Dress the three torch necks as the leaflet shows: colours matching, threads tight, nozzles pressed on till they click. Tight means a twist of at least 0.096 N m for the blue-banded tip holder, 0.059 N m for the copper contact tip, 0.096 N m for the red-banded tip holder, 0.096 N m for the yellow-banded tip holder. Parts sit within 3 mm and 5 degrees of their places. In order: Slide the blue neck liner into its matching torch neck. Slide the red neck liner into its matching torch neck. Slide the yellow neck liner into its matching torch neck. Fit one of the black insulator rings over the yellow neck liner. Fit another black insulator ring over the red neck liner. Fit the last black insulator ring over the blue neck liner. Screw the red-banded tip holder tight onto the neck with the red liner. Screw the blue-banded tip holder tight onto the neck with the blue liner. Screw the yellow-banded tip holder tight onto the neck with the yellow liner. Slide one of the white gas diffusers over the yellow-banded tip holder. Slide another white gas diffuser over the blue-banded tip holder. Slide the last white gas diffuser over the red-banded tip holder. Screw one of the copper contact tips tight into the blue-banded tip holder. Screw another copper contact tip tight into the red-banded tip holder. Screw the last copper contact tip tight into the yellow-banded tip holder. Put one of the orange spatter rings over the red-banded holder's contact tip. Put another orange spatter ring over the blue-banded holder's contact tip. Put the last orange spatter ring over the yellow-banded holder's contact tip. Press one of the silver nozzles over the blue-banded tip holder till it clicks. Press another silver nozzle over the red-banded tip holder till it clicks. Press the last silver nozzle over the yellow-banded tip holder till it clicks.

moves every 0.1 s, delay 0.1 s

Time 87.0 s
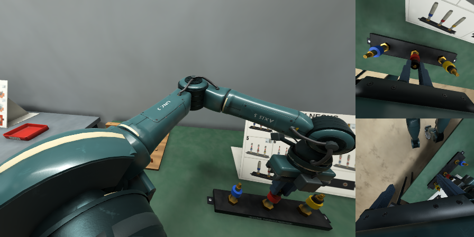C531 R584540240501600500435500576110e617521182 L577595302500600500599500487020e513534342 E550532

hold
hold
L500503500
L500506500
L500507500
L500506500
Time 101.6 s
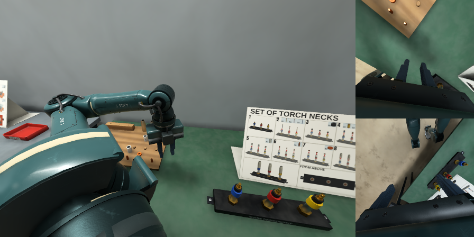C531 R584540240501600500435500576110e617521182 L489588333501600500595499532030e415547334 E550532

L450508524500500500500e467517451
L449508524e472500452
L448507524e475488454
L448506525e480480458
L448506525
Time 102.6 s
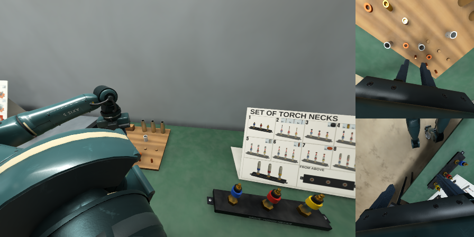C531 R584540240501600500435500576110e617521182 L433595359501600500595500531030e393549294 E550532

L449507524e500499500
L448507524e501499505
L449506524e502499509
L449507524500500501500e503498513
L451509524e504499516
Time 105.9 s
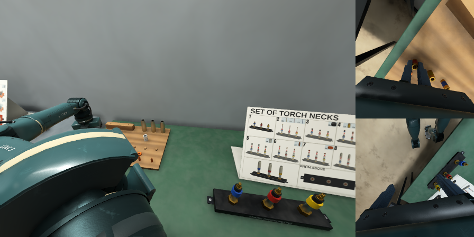C531 R584540240501600500435500576110e617520182 L389614378500600500595500532015e396552304 E550532

L500479500
L499477500
L500481500
L500487500
L500494500
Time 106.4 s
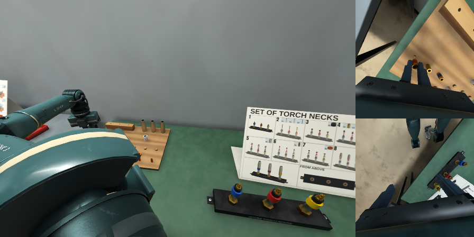C531 R584540240501600500435500576110e617520182 L389604378500600500595500532015e396549303 E550532

hold
hold
L511498495500499500500
L524497490500498500500e497504490
L537495484500498500500
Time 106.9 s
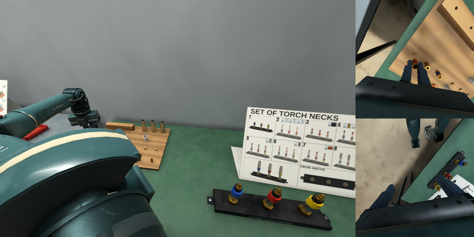C531 R584540240501600500435500576110e617520182 L394603376500600500594500533015e395549301 E550532

L546494481500498500500
L551493479500498500500e497500489
L552492478499498499500e498502492
L553492478499498499500e499502496
L552492478499498499500
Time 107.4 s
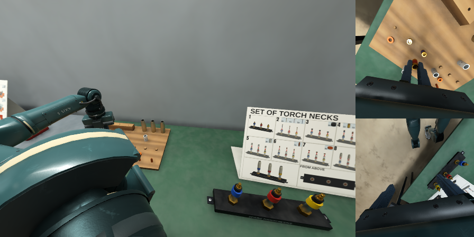C531 R584540240501600500435500576110e617520182 L417599367499600500593500536015e394550296 E550532

L553493478500498499500
L553493478500498499500e502502508
L552492479500498499500
L553492479499498499500
L553493478499497499500e508499525
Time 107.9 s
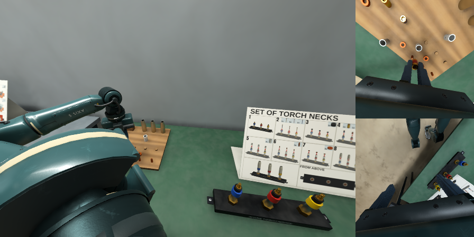C531 R584540240501600500435500576110e617520182 L444596356500600501592500539015e395550298 E550532

L553493478e512499531
L552492478500498500500e515497536
L552492478499498500500e519495541
L551493479499498500500e524495544
L551493479500498499500e529494545
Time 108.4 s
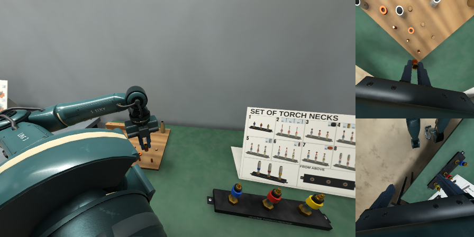C531 R584540240501600500435500576110e617520182 L471592345499600500590501543015e401548315 E550532

L552493478500498499500
L551493479500497500500
L552492479
L551492479499498499500
L551493479499498499500
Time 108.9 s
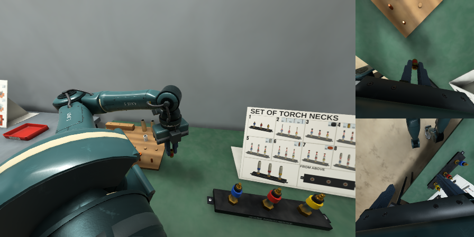C531 R584540240501600500435500576110e617520182 L502588333500600500589500546015e428543344 E550532

L552493479500497500500e565488530
L552493480500497500500
L552492480
L552493479500498499500
L552493479500498499500
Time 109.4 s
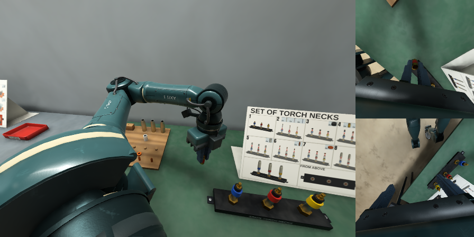C531 R584540240501600500435501576110e617520182 L529584322500600500587500550015e462537356 E550532

L552493479500498499500
L552493480500498499500
L552493480500498499500
L552493480501498500500
L553493479501498499500
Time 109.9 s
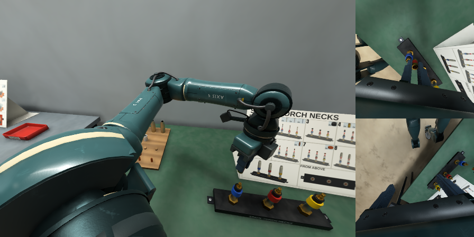C531 R584540240501600500435501576110e617520182 L554580312500600499585501553015e488534353 E550532

L551494480500498499500
L545500483500498499500
L537507487500498499500
L521512493
L507513498
